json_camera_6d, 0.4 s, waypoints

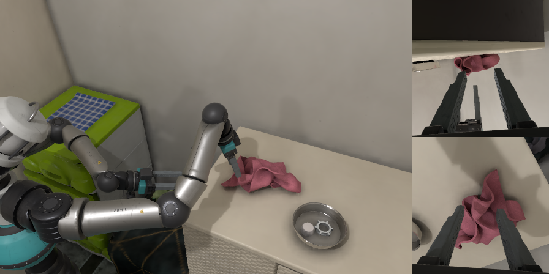R 90 95 1066, 29 67 68, -30 -61 73, 48. L -87 143 1124, 94 2 33, -24 -64 73, 42. Camera 878, -4 -75 -65
{"right": {"position": [0.090, 0.095, 1.066], "rotation": [-0.909, 0.416, -0.027, -0.302, -0.612, 0.731], "gripper": 0.048}, "left": {"position": [-0.087, 0.143, 1.124], "rotation": [-0.227, 0.771, 0.595, -0.242, -0.636, 0.733], "gripper": 0.042}}

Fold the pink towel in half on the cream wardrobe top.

{"right": {"position": [0.085, 0.094, 1.071], "rotation": [-0.909, 0.414, -0.037, -0.310, -0.615, 0.726], "gripper": 0.048}, "left": {"position": [-0.080, 0.145, 1.125], "rotation": [-0.202, 0.766, 0.611, -0.224, -0.643, 0.732], "gripper": 0.042}}
